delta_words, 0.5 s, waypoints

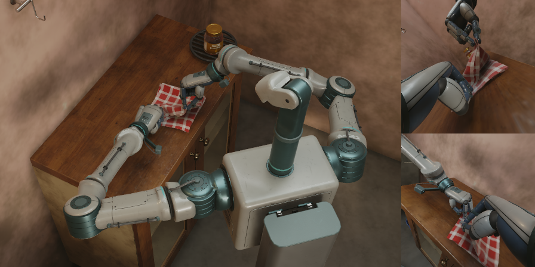R -23 1366 1173, -19 93 -31, -97 -13 20, 0, tips 16 42 122, 17 55 121, 7 33 70, -8 29 64, -17 31 56. L -112 1449 1181, 21 84 50, -32 55 -77, 0, tips 21 -45 80, 18 -50 119, 6 -37 88, -9 -31 78, -20 -32 71. Camera 2358, 1 79 61, 100 -1 0

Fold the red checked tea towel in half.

R down 25 near 15 tipaway 4 ccw 2 tipright 2t502518492i503483493m500500500r500500500l501500501 L down 1 away 1 tipaway 0t499500500i499501500m500501499r500499500l500500500
